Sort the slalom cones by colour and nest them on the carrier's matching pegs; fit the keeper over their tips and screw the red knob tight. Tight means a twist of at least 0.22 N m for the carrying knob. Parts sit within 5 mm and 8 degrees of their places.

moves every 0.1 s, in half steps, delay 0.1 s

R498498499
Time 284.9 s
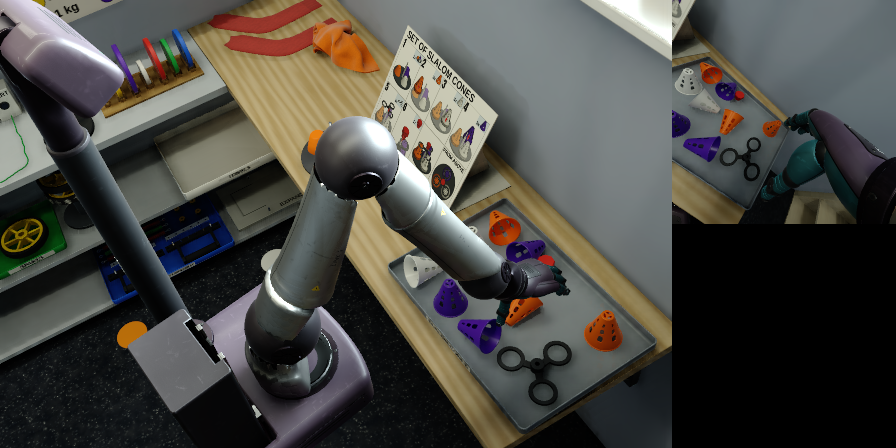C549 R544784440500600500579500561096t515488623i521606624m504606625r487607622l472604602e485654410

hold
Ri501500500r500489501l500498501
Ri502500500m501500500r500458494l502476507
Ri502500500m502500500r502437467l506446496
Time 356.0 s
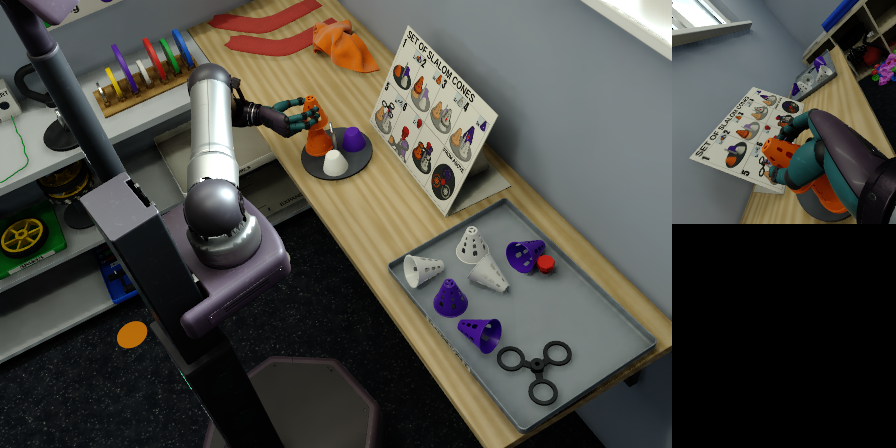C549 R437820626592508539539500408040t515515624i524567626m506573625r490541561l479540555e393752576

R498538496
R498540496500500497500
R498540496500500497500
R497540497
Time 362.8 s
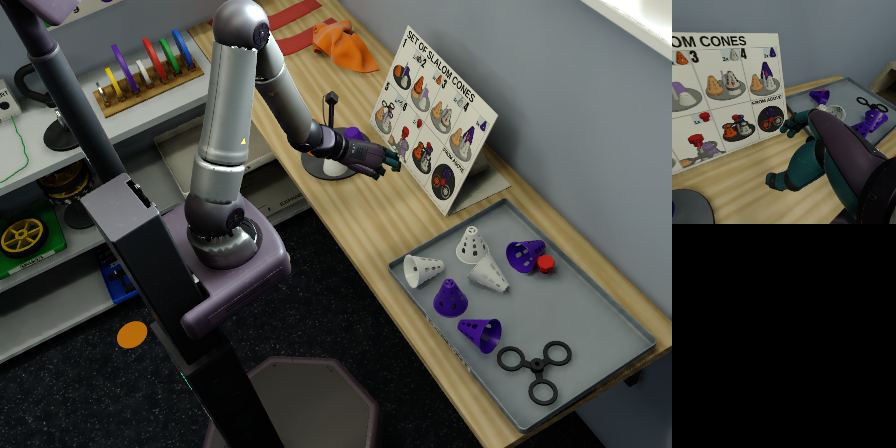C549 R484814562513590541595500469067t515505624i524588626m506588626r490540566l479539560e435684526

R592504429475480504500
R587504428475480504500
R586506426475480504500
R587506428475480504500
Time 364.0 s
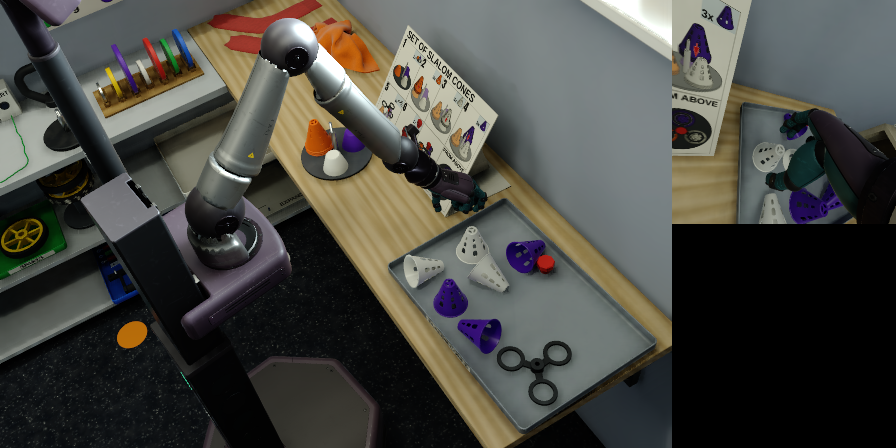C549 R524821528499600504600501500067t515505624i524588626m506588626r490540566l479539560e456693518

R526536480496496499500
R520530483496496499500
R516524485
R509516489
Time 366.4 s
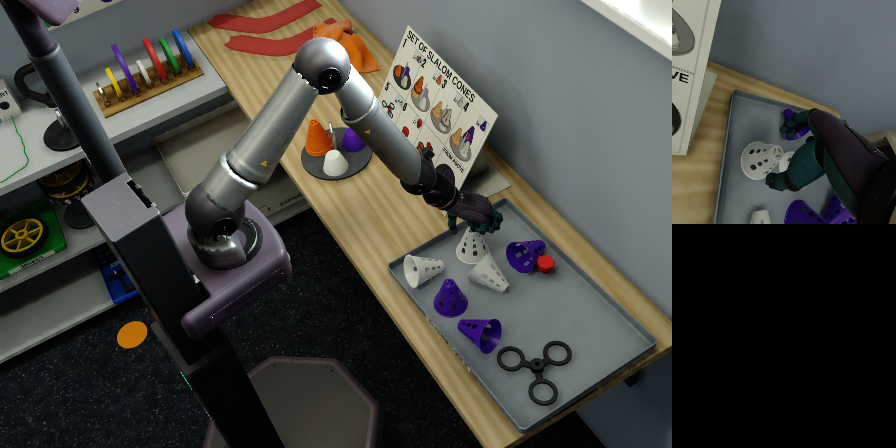C549 R530835524499600500600501503067t515505624i524588626m506588626r490540566l479539560e466703517

R497538497
R497534497
R497528497
R498520499
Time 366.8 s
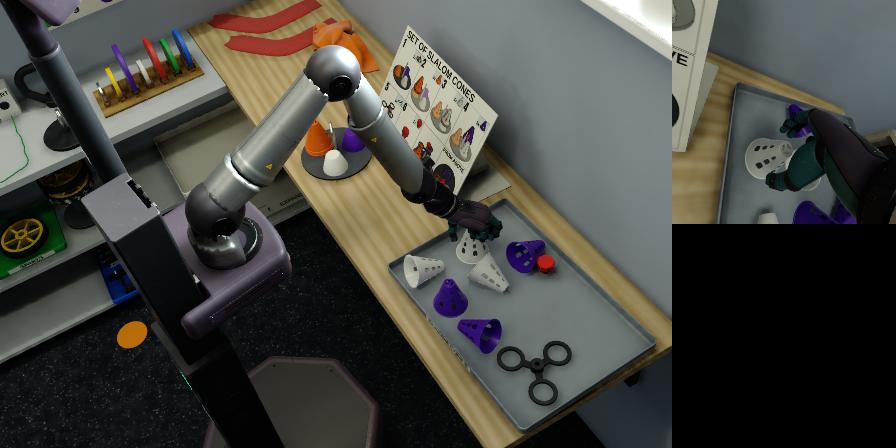C549 R530841524499600500600501503067t515505624i524588626m506588626r490540566l479539560e470707517

R498514499
hold
hold
hold
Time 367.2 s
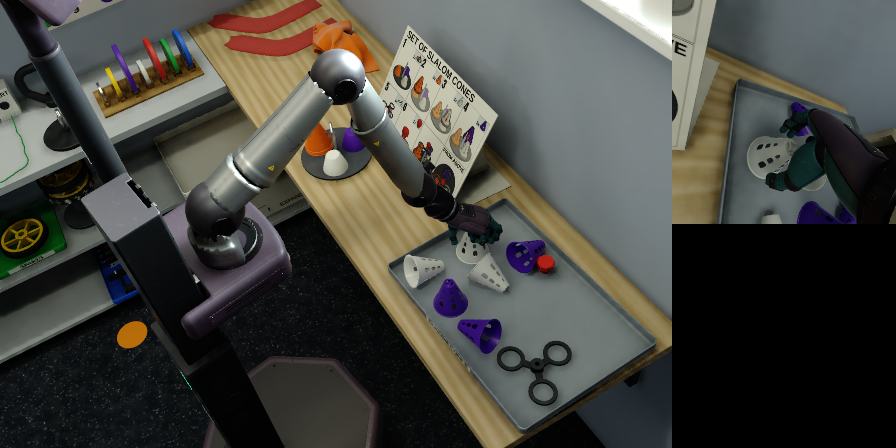C549 R530843524499600500600501503067t515505624i524588626m506588626r490540566l479539560e471709517

Rt500505500i500496500m500495500
hold
Rm500495500
Rt500504500i500496500m500495500
Rt500504500i500496500m500495500
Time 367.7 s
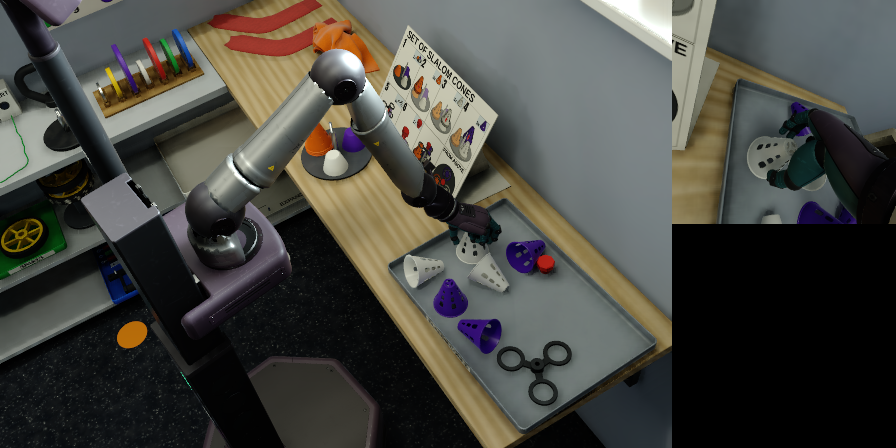C549 R530843524499600500600501503057t515510624i524583626m506582626r490540566l479539560e471709517

Rt500504500i500495500m500494500
Rt500504500i500495500m500494500
Rt500504500i500494500m500494500
Rt500504500i500494500m500494500
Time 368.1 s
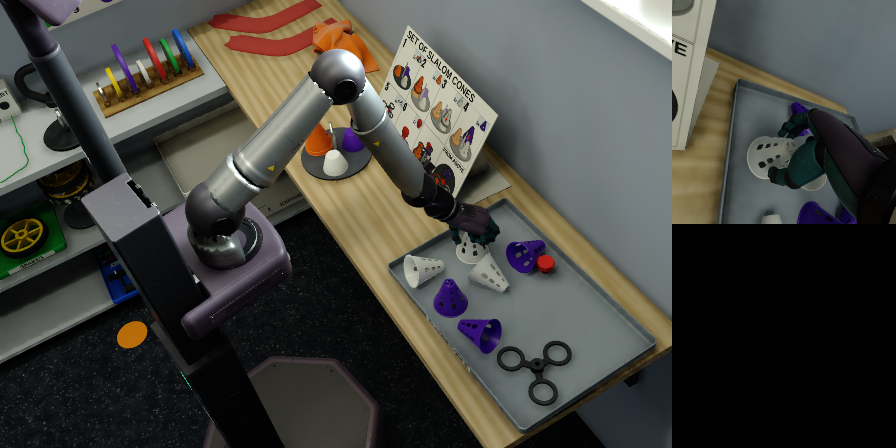C549 R530843524499600500600501503045t515515625i524577626m506575626r490540566l479539560e471709517

Rt500504500i500494500m500494500
Rt500499500i500494500m501500500
Rt500503500i499498500m500498499
Rt500506499i499499499m500497498r500500498l500500498
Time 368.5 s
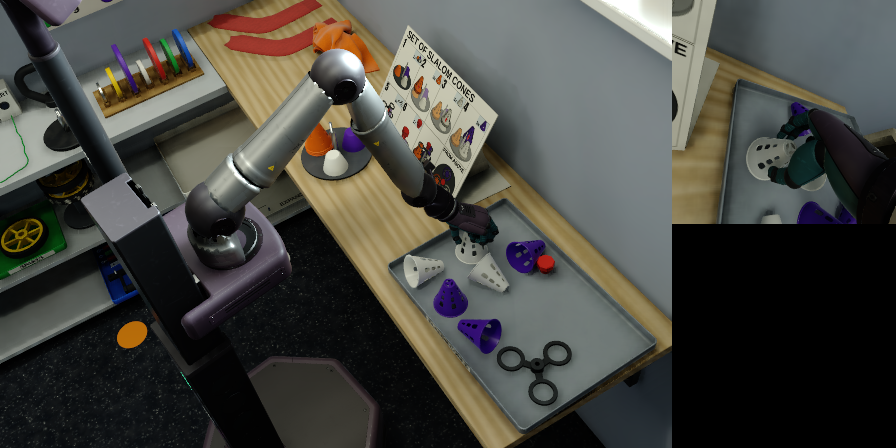C549 R530843524499600500600500503043t515514625i524572626m506572626r490540566l479539560e471709517

Rt500508499i499498499m500496499r500500497
Rl500500497
Rt500506500r500500497
hold
Rr500501498l500501498
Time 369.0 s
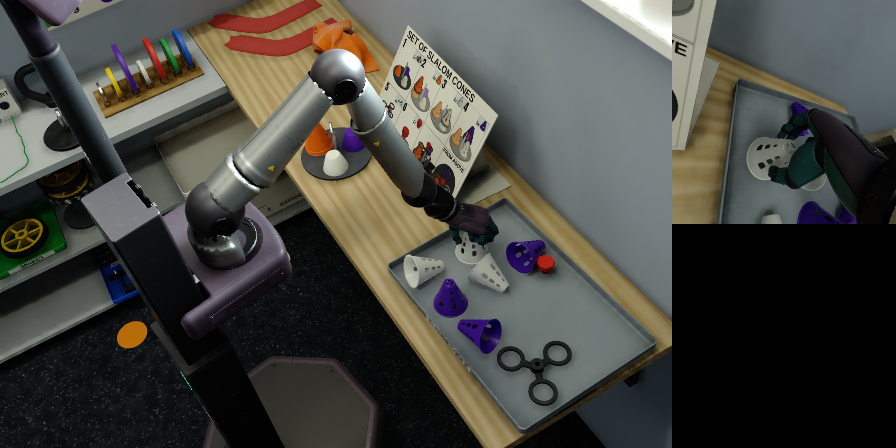C549 R530843524499600500600501503042t515515625i524573625m506572626r490540562l479539556e471709517

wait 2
R498496499
R498490499
R498480499
R497472497
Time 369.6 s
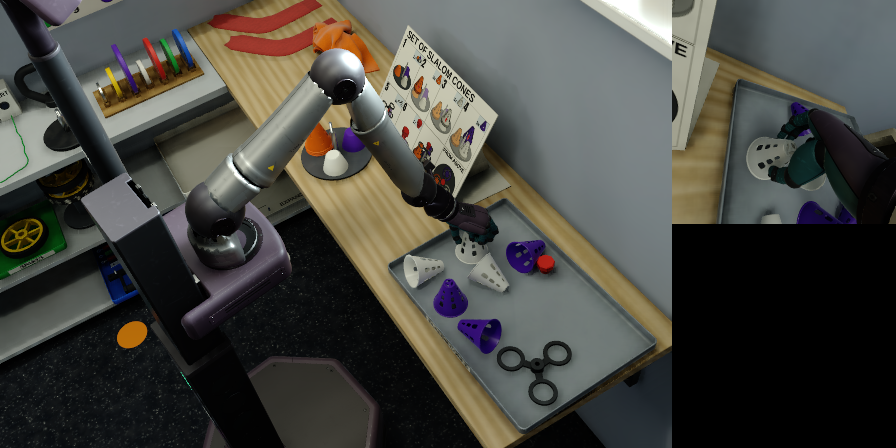C549 R530842524499600500600501503042t515515625i524573625m506572626r490541561l478540555e470708517

R497460497
R494452498
R492442503
R486442507
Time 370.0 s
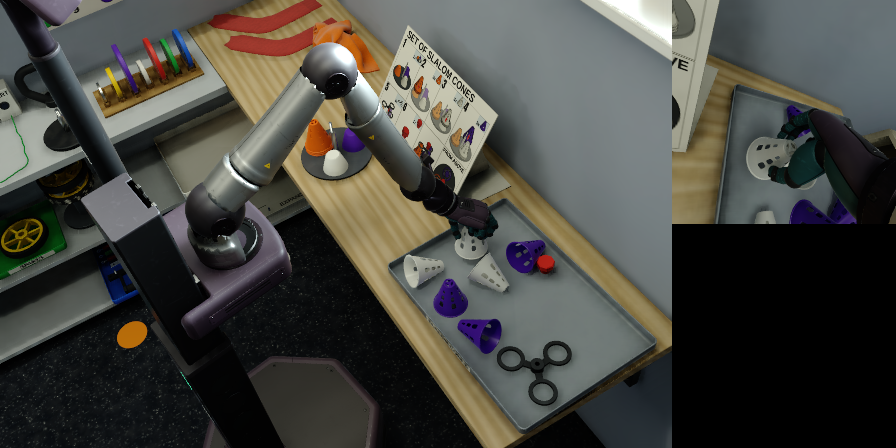C549 R530835523500600500600500503042t515515625i524573625m506572626r490541561l478540555e466702517

R477448517
R471456527
R459466541
R447474552
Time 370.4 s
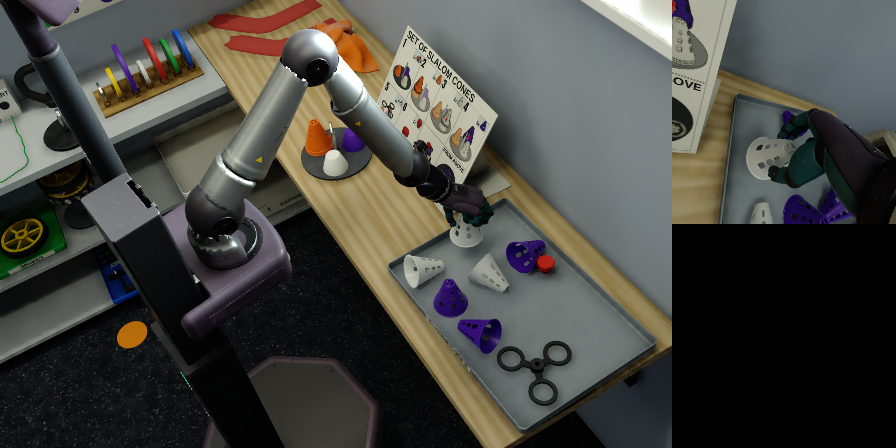C549 R526826527500600500600500503042t515515625i524573625m506572626r490541561l478540555e457696521

R433486564500502500500
R425492573
R420498576
R420496576500502500500
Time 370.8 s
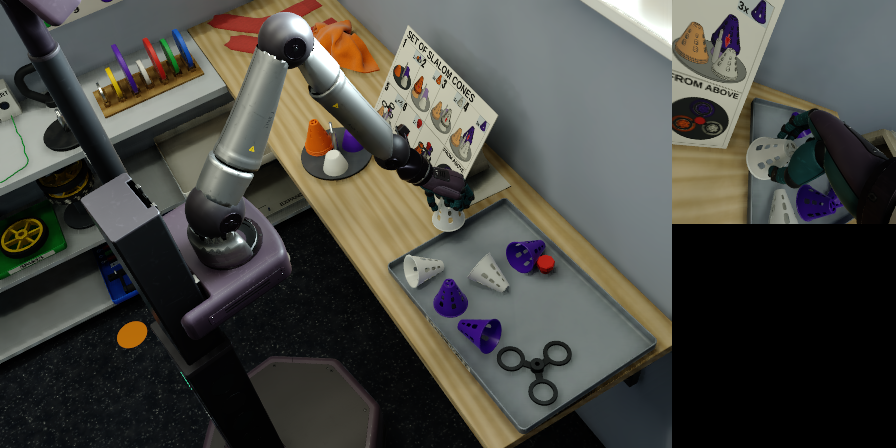C549 R515824539500600500600500502042t515515625i524573625m506572626r490541561l478540555e445694534

R420498576
R419498578
R420498579500502500500
R420500579
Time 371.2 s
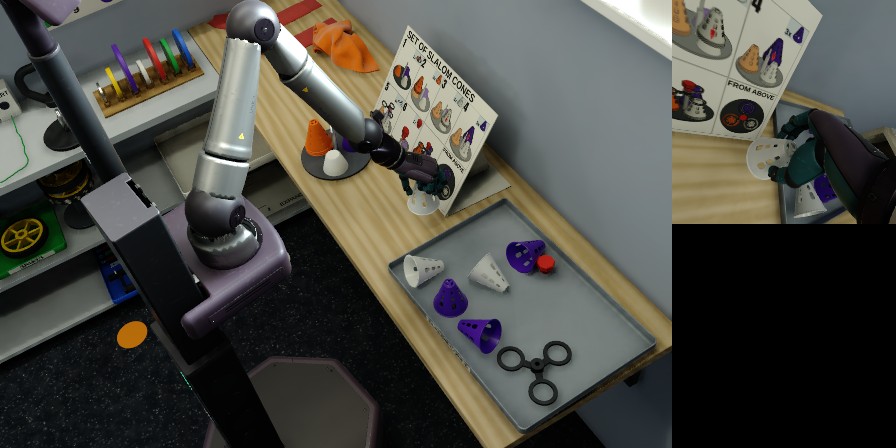C549 R501824552500600500600500501042t515515625i524573625m506572626r490541561l478540555e425697549

R420500579
R419498578
R420498579
R420500579500502500500e324602540
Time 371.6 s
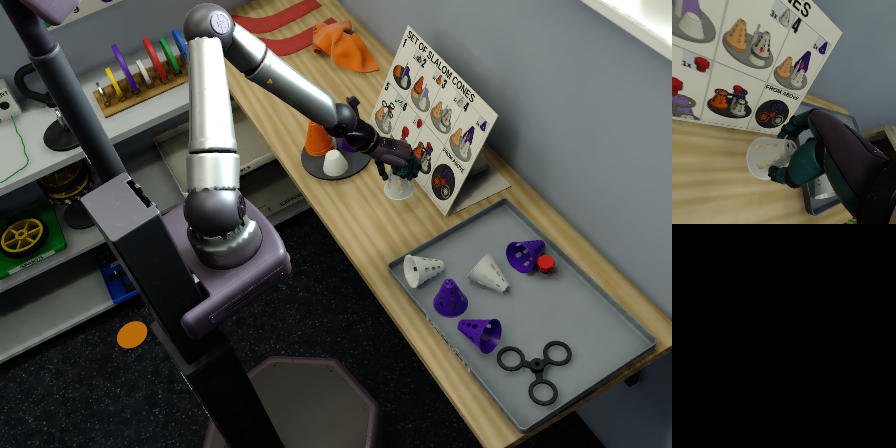C549 R487824566500600500600500501042t515515625i524573625m506572626r490541561l478540555e398708561

R420502579e336606523
R419502578e352600505
R417500576e378584491
R418500575500502500500e393574483
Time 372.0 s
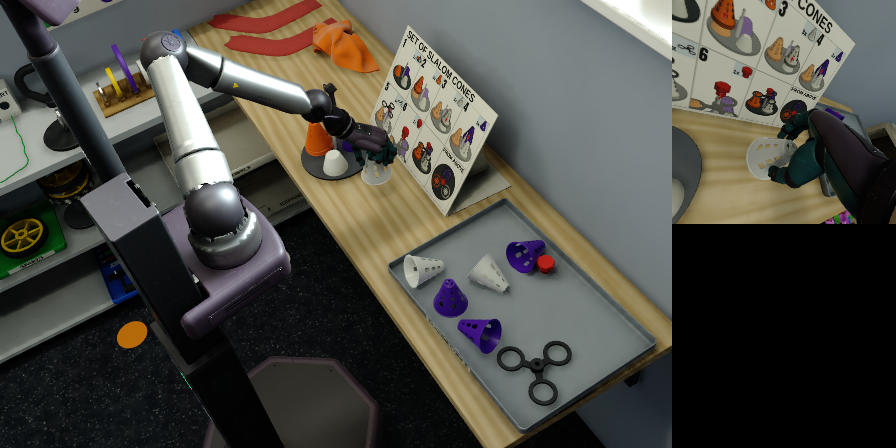C549 R473824581500600500600500500042t515515625i524573625m506572626r490541561l478540555e372725564

R420498573
R421496572
R426500569
R433506561
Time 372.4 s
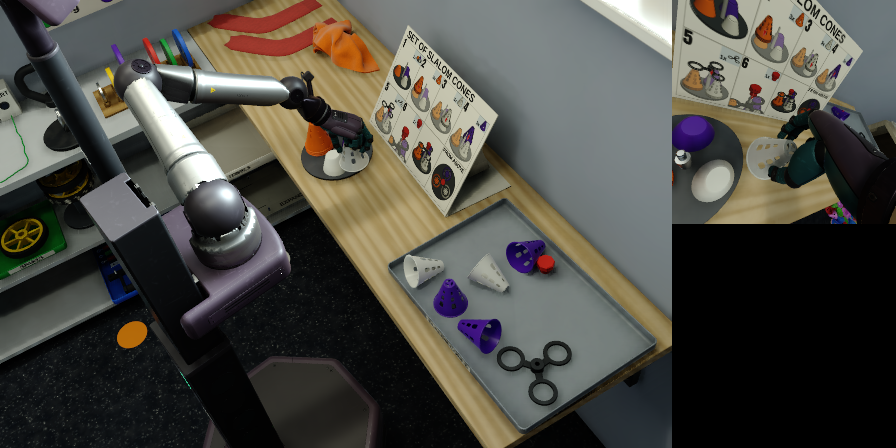C549 R460824594500600500600500499042t515515625i524573625m506572626r490541561l478540555e357735560

R446512549500502500500
R459516538
R472522526e486538498
R484528515
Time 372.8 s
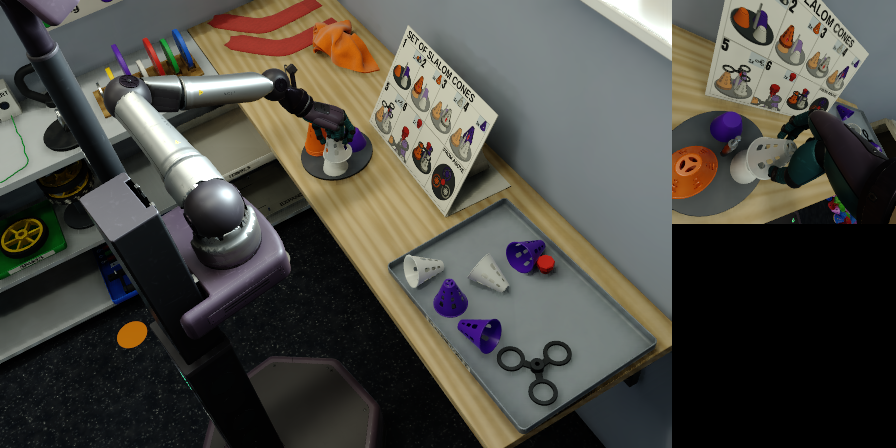C549 R450826603500600500600500498042t515515625i524573625m506572626r490541561l478540555e352741558

R492532506
R496534502
R498534499
R500536497
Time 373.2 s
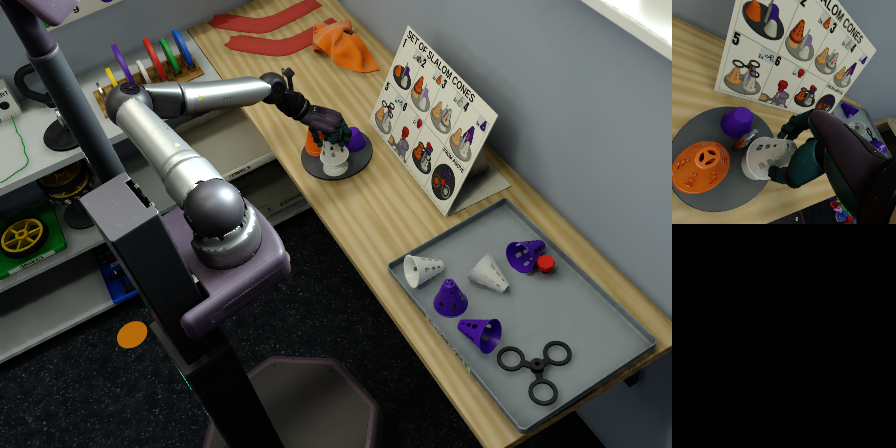C549 R449832605500600500600500498042t515515625i524573625m506572626r490541561l478540555e352746559

R501532496
R500528497
R500524497
R500520500
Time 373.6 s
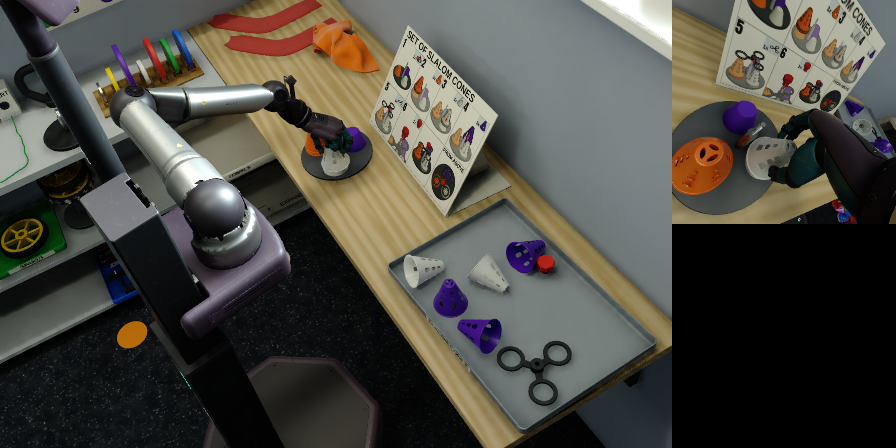C549 R449838605500600500600500498042t515515625i524573625m506572626r490541561l478540555e353749560

R501514498
R501510498
hold
hold
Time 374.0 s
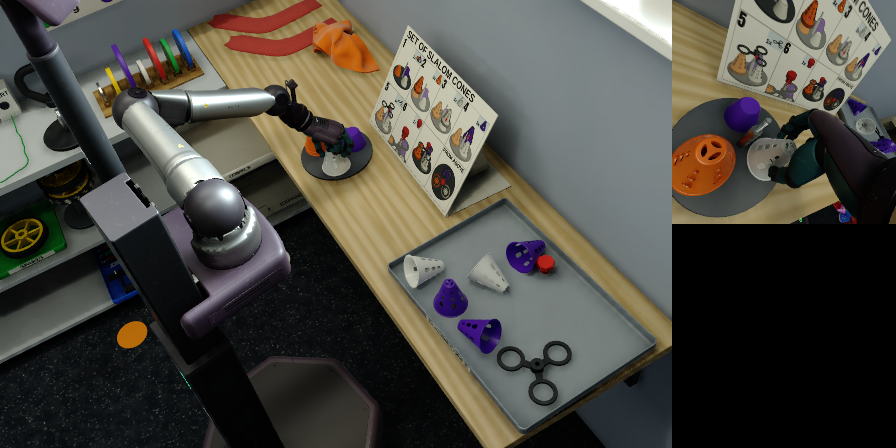C549 R449840605500600500600500498042t515515625i524572625m506572626r490541561l478540555e354750561

hold
Rt500505499i500499500m500498499
Rt500502500m500499500
Rt500499500i500501500m500501500
Rt500497500i500503500m500503500
Rt500495500i500506500m500506500
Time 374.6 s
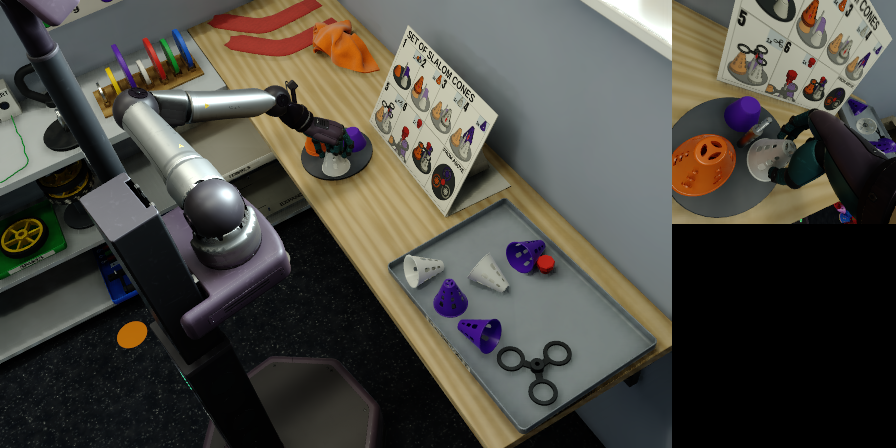C549 R449841605500600500600500498045t515513625i524573625m506573626r490541561l478540555e354750561

Rt500490500i500512500m500513500r500500502l500500502
Rt500495500r500499503
Rt500499500r500499504
Rl500500502
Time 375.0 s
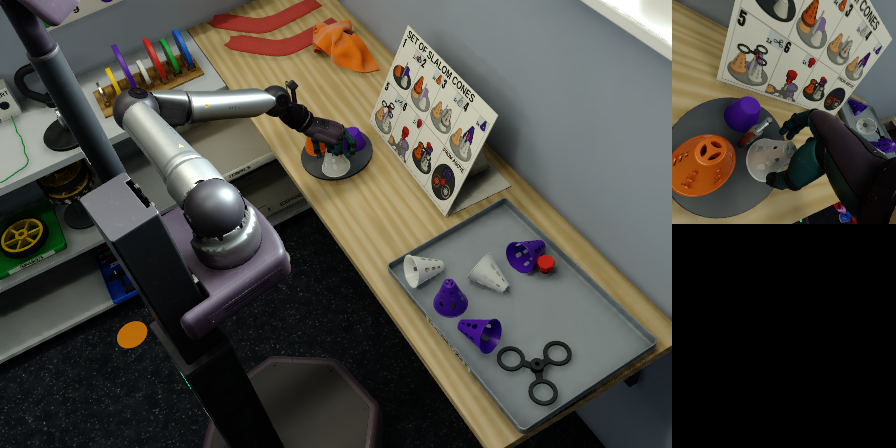C549 R449841605500600500600500498063t515507625i524585626m506585626r490540564l478540557e354750561

Rr500500502
hold
Rr500500501l501499502
hold
Rl501499501
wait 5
R501494496t500497500i500503500m500503500
R501490496
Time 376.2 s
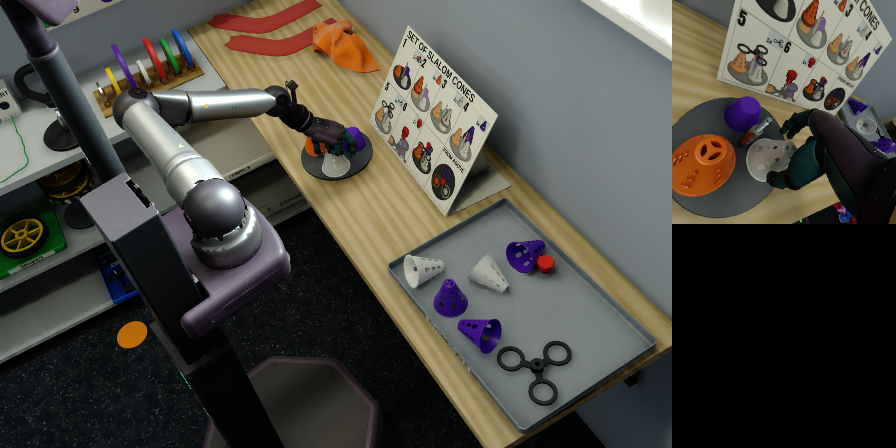C549 R449841605500600500600500498064t515507625i524586626m506586626r490540566l479539560e354750561

R503480497
R503470497
R503456497e495478493
R502448494e492476491
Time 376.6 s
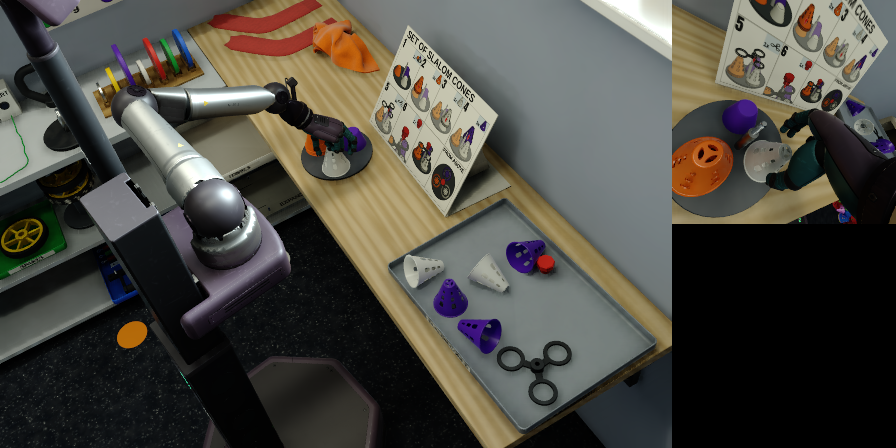C549 R449836605500600500600500498068t515505625i524588625m506588626r490540566l479539560e353747560

R505442488498502499500
R511444478497506500500
R522450466494512500500
R530460454492518501500
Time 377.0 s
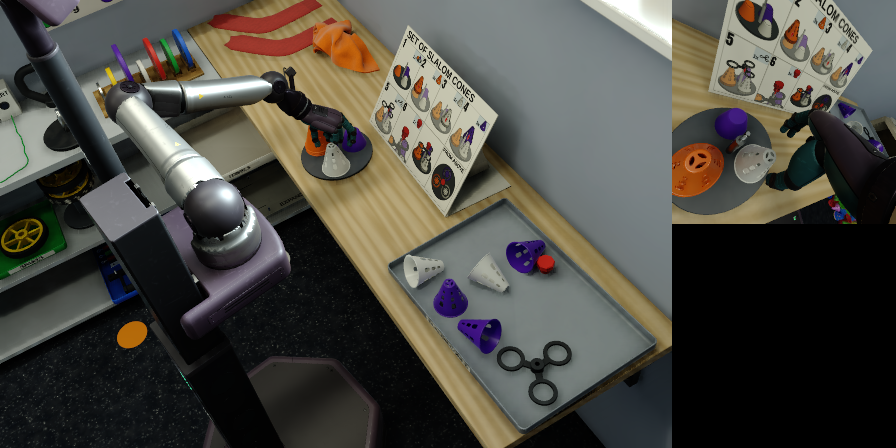C549 R451827602500600499600500495068t515505625i524588625m506588626r490540566l479539560e353742559

R541472438486524501500
R548480425485530502500e524508518
R555488413483534504500e531514525
R559494405482536505500
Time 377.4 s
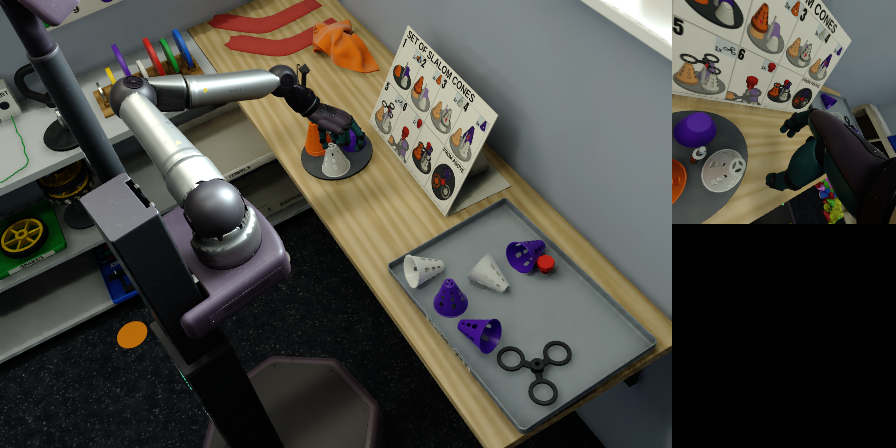C549 R459823590498600490598500478068t515505625i524588625m506588626r490540566l479539560e357742561

R562498402479538506500
R565498402479538506500
R565498402481540507500
R566498401482538508500e580516539
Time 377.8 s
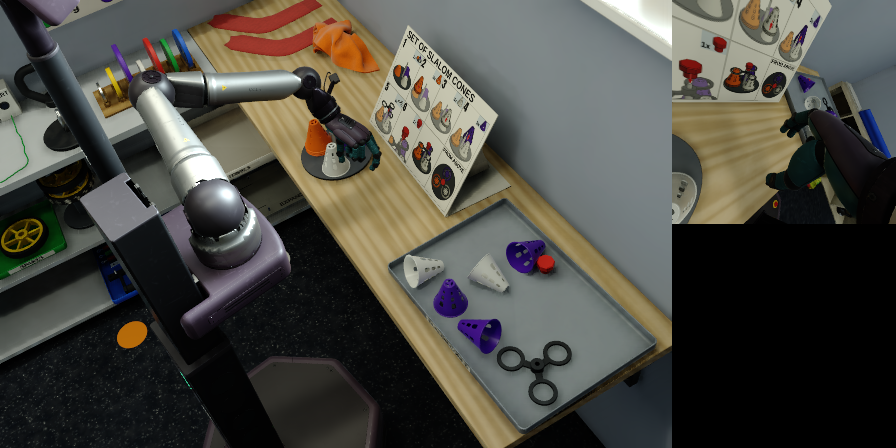C549 R469822573491598480590500457068t515505625i524588625m506588626r490540566l479539560e367744568

R566498401482538511500e589520538
R565498402482538511500
R566498404484538512500
R567496402484540512500
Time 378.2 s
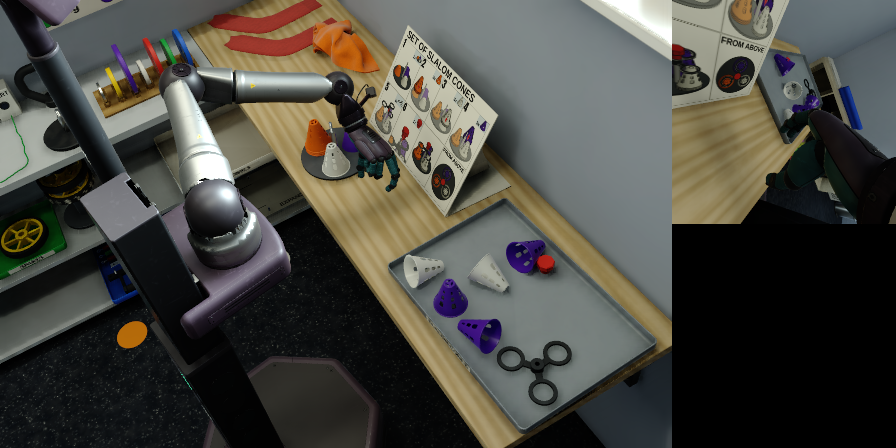C549 R480822555478594474578500437068t515505625i524588625m506588626r490540566l479539560e384747574

R567496402485538514500
R566496401487538515500e624520513
R566498401487538515500
R566498398488538516500
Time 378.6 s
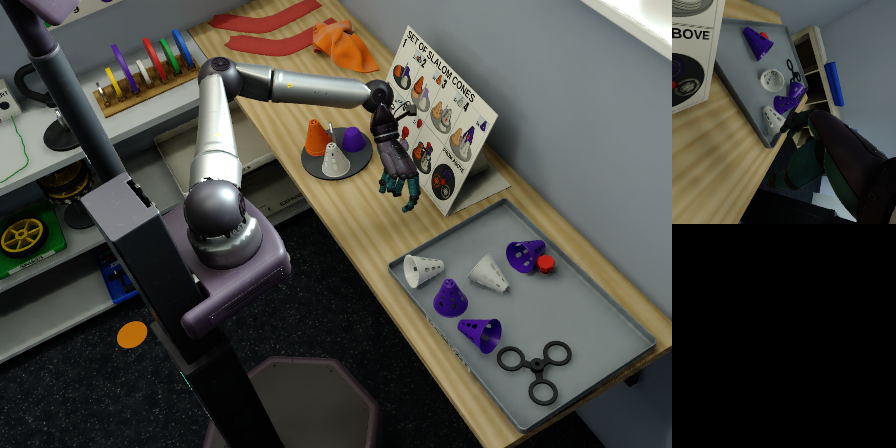C549 R491822539464589473561500421068t515505625i524588625m506588626r490540566l479539560e406749576

R563500401490538515500
R558504404492534515500
R553512416494530513500e613528474
R545520428495524512500
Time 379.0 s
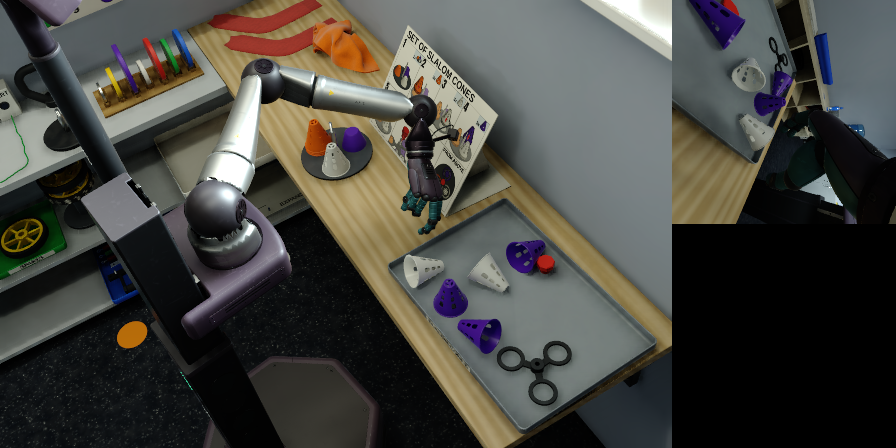C549 R501822522450584477542500409068t515505625i524588625m506588626r490540566l479539560e428752573

R536528444495518509500
R525534456498512506500
R516540469
R510542477
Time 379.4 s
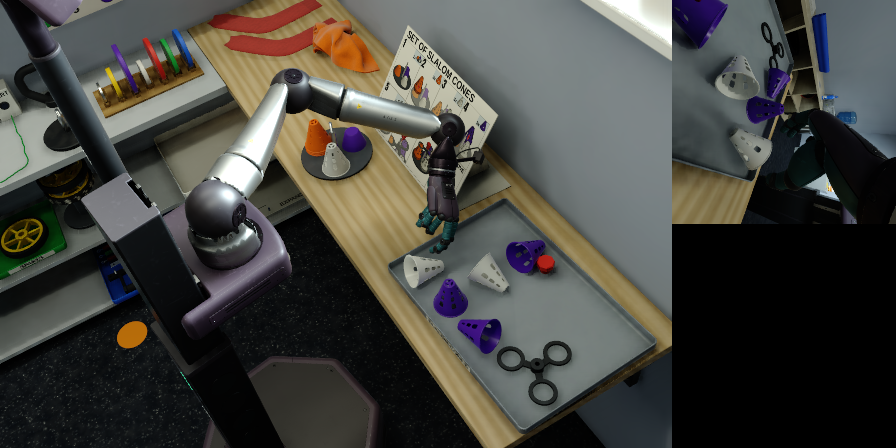C549 R506828514445581480534500406068t515505625i524588625m506588626r490540566l479539560e440757569

R507538483
R505530486
R504522490
R501514493
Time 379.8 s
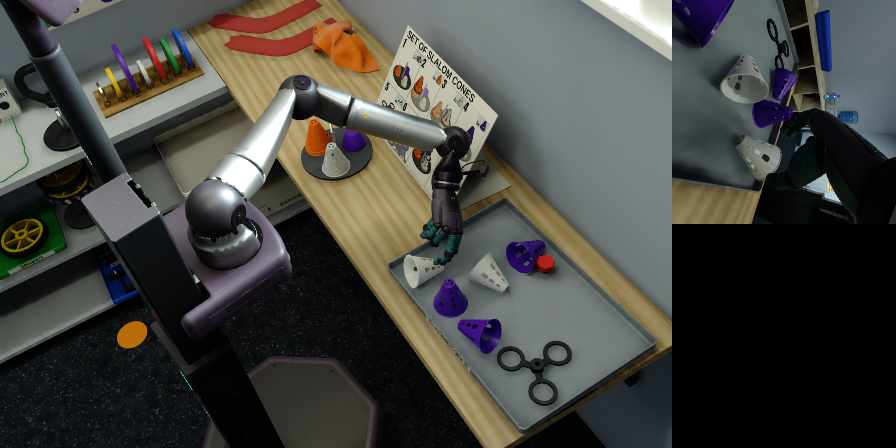C549 R507834512445581480534500406068t515505625i524588625m506588626r490540566l479539560e443760568

R501508496
hold
hold
hold
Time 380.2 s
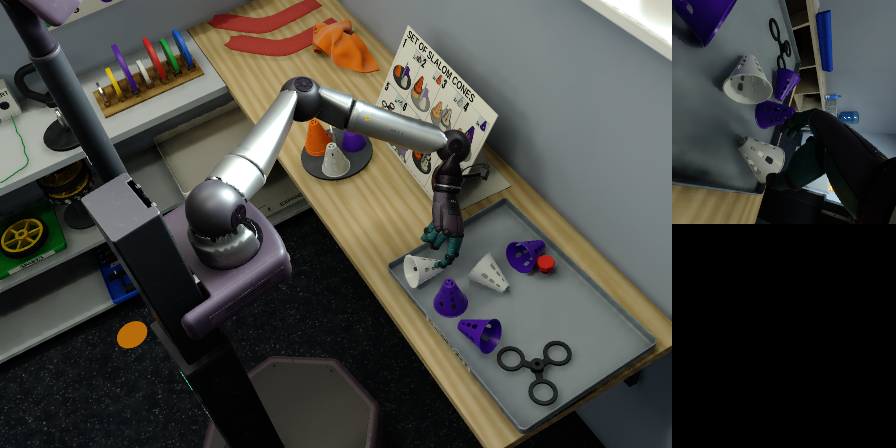C549 R507835512445581480534500406068t515505625i524588625m506588626r490540566l479539560e443761567

R497502497
R497506497
R497514497
R497522497
R495530496
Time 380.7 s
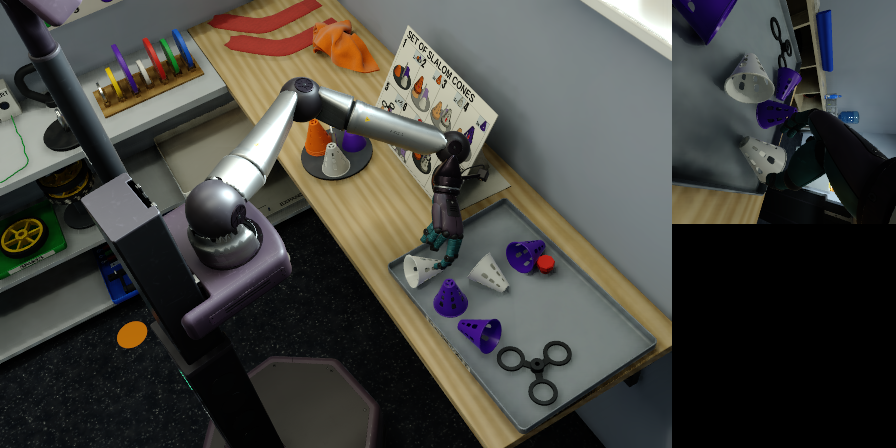C549 R507837512445581480534500406068t515505625i524588625m506588626r490540566l479539560e443762567

R494536495
R493540496500502500500e500528497
R491540498e500530497
R491538498
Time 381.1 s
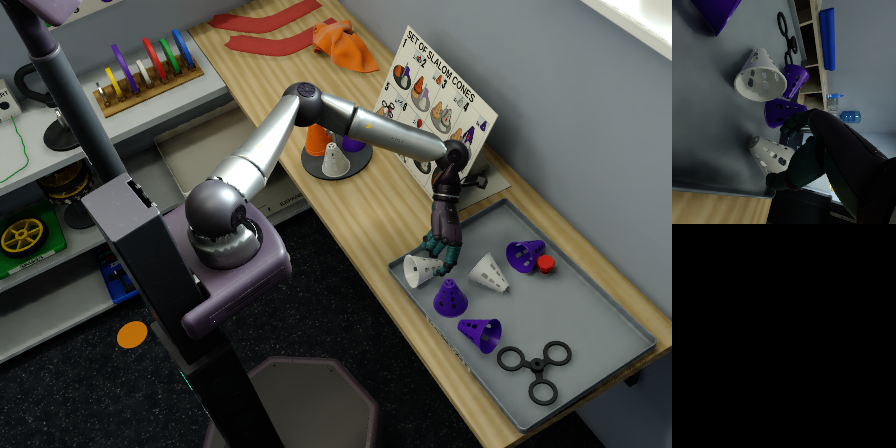C549 R506844511445581480533500406068t515505625i524588625m506588626r490540566l479539560e443766567

R494532498
R495524496
R498514496
R500506497
